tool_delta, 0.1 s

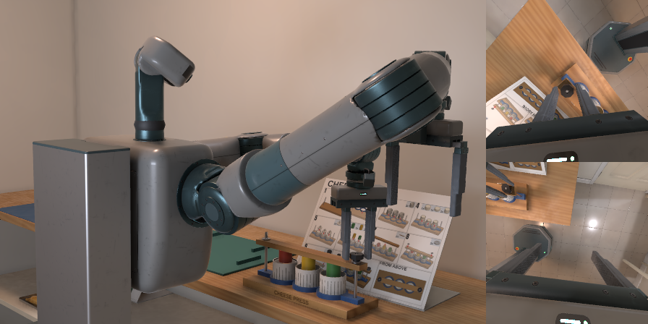R 351 262 1313, 0 100 0, 70 0 -72, 128. L 280 447 1616, -1 100 0, -98 -1 -21, 45. Base. Camera 592, 0 14 99, 100 -1 0

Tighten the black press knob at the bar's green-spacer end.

R500500500500500500500 L499499500501500529475 B500500500
